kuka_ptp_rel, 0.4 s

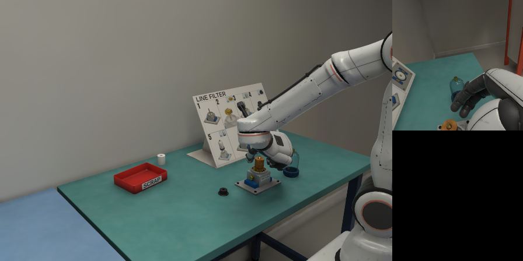R joints -15 -6 137 -84 77 159, 508 -109 113, 62 -27 -74, -40 -92 -1, 58, tips 21 27 177, 34 106 178, 9 106 178, -14 57 94, -30 55 84. Torso joints 437. Base. Camera -217 821 614, 71 -62 -33, -66 -76 0

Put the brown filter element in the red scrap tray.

PTP_REL {A1 0.91, A2 2.61, A3 -0.21, A4 -0.73, A5 -2.24, A6 2.88}
GRIP(57.5)
